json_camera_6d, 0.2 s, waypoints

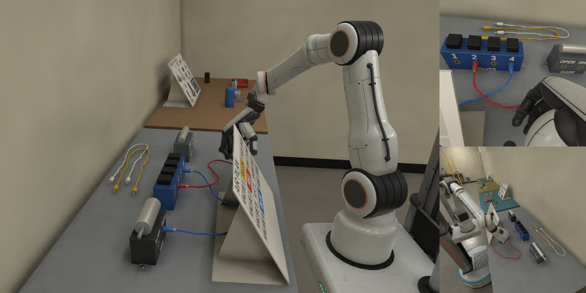R 76 51 1234, 13 99 -5, -85 14 52, 14, tips 24 41 155, 25 92 156, 9 61 105, -14 57 94, -30 56 85. Base. Camera 1509, 3 -91 -41
{"arm": {"position": [0.076, 0.051, 1.234], "rotation": [-0.517, 0.027, -0.855, -0.845, 0.140, 0.515], "gripper": 0.014, "thumb": [0.024, 0.041, 0.155], "index": [0.025, 0.092, 0.156], "middle": [0.009, 0.061, 0.105], "ring": [-0.014, 0.057, 0.094], "little": [-0.030, 0.056, 0.085]}, "base": [0.000, 0.000, 0.000]}

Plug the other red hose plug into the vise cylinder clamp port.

{"arm": {"position": [0.103, 0.058, 1.234], "rotation": [-0.386, 0.017, -0.922, -0.913, 0.139, 0.384], "gripper": 0.014, "thumb": [0.024, 0.042, 0.155], "index": [0.024, 0.092, 0.157], "middle": [0.008, 0.062, 0.105], "ring": [-0.014, 0.057, 0.093], "little": [-0.030, 0.056, 0.084]}, "base": [0.000, 0.000, 0.000]}
